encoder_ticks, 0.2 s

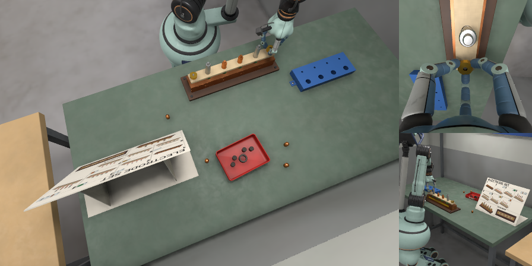R joints -56 0 120 -13 56 -99, 208 285 95, 2 -3 -100, -95 31 -2, 24, tips 0 -20 146, 17 10 146, -17 10 146. Torso joints 166. Base. Camera 716 -91 760, -30 4 -95, 19 98 -2
1415,2042,3414,1899,2680,919,24,0,-20,146,17,10,146,-17,10,146,166,0,0,2048

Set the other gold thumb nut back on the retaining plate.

1404,2061,3393,1882,2716,1230,9,0,-8,141,1,1,138,-3,2,139,166,0,0,2048
